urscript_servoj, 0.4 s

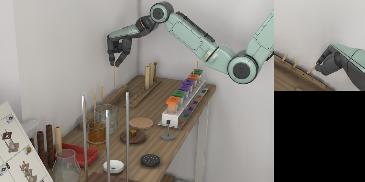R joints -47 23 101 3 -74 -3, 518 505 179, 15 17 -97, 62 75 23, 0, tips 20 47 148, 23 62 150, 8 54 76, -14 51 67. Torso joints 653. Base. Camera -1054 955 681, 88 -30 -35, -32 -95 1
servoj([-0.8123, 0.3976, 1.7609, 0.0475, -1.2867, -0.0579])
rq_move(255)
set_thumb([0.020, 0.047, 0.148])
set_index([0.023, 0.062, 0.150])
set_middle([0.008, 0.054, 0.076])
set_ring([-0.014, 0.051, 0.067])
set_torso([0.653])
set_base([0.000, 0.000, 0.0000])

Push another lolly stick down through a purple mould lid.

servoj([-0.8128, 0.4036, 1.9111, -0.0202, -1.5036, -0.0139])
set_thumb([0.022, 0.061, 0.143])
set_index([0.025, 0.047, 0.144])
set_middle([0.008, 0.053, 0.076])
set_ring([-0.014, 0.051, 0.068])
set_base([0.000, 0.000, -0.0004])
